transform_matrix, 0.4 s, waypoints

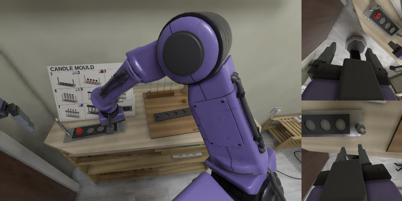R 489 -101 927, 7 -1 -100, -20 -98 0, 39. L 511 186 1106, 0 0 -100, 0 -100 0, 94. Base. Head -34 43. Camera 119 -46 1426, 60 -41 -69, -56 -83 0
right matrix: 0.977 -0.205 0.066 0.489 -0.204 -0.979 -0.010 -0.101 0.066 -0.003 -0.998 0.927; gripper: 0.039
left matrix: 1.000 0.000 -0.001 0.511 0.000 -1.000 -0.001 0.186 -0.001 0.001 -1.000 1.106; gripper: 0.094
base: 0.000 0.000 0.000
head: -0.595 0.757

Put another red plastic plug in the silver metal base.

right matrix: 0.748 -0.664 0.014 0.431 -0.664 -0.748 -0.014 -0.201 0.020 0.002 -1.000 0.929; gripper: 0.040
left matrix: 1.000 0.000 0.000 0.511 0.000 -1.000 0.000 0.186 0.000 0.000 -1.000 1.106
